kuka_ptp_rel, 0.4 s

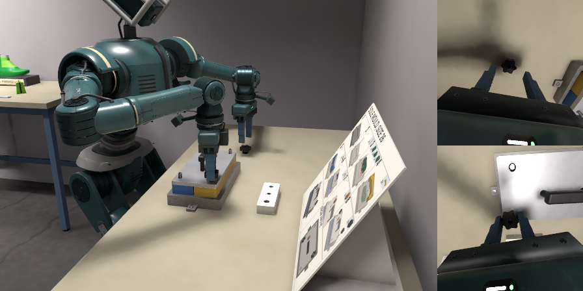R joints 81 51 -79 113 -94 95 -141, 418 -200 92, 0 1 -100, -40 92 0, 33. L joints 61 54 -65 131 -102 101 75, 337 195 62, 0 0 -100, 6 -100 0, 58. Torso joints 376. Base. Camera 869 -1013 484, -44 84 -33, 89 46 -2

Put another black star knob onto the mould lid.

R: GRIP(0.0)
L: PTP_REL {A1 -3.98, A2 0.84, A3 -2.45, A4 -0.86, A5 -5.33, A6 -3.68, A7 -1.19}
